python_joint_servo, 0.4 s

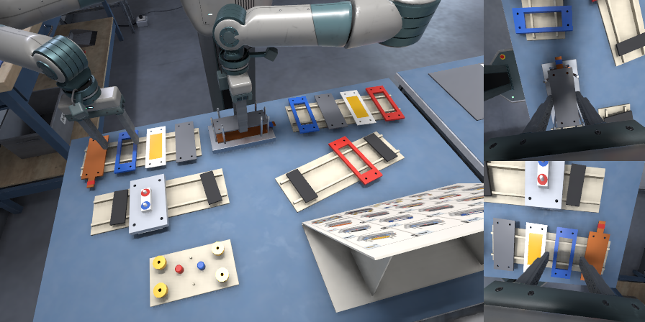R joints 79 76 -82 130 -94 90 -124, 433 -393 62, 0 0 -100, -3 -100 0, 76. L joints 89 10 -92 117 -94 90 18, 446 -47 71, 4 0 -100, 100 1 4, 57. Torso joints 652. Base. Camera 954 -119 603, -56 7 -82, 20 98 -5
right.servo_j([1.383, 1.319, -1.432, 2.271, -1.636, 1.566, -2.160])
right.gripper.move(0.076)
left.servo_j([1.557, 0.183, -1.601, 2.047, -1.641, 1.564, 0.308])
left.gripper.move(0.057)
torso.move(0.652)
base.move(0.000, 0.000, 0.000)

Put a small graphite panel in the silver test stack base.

right.servo_j([1.286, 1.311, -1.427, 2.260, -1.712, 1.515, -2.161])
left.servo_j([1.503, 0.188, -1.648, 2.008, -1.676, 1.522, 0.269])
left.gripper.move(0.047)
torso.move(0.655)
